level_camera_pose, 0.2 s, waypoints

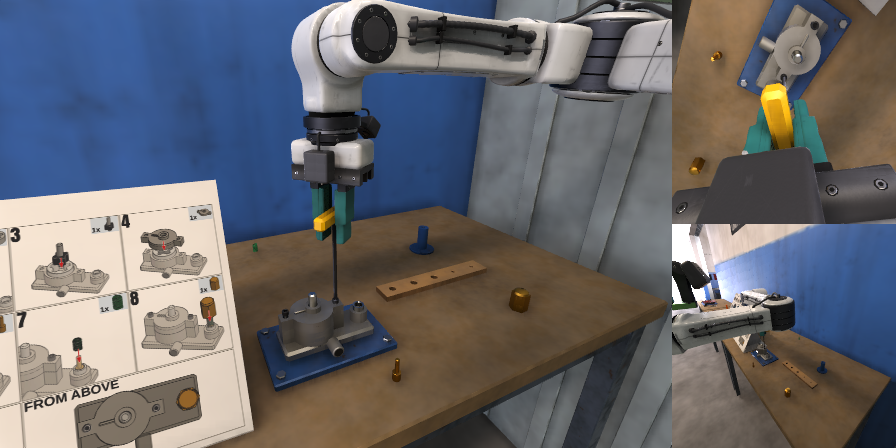R -6 177 417, 0 100 -1, -90 0 44, 20. Base. Camera 364, -1 37 93, 100 2 0
R499544354500600499410500544020 B500500500

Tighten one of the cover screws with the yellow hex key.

R498545354500600499438501578000
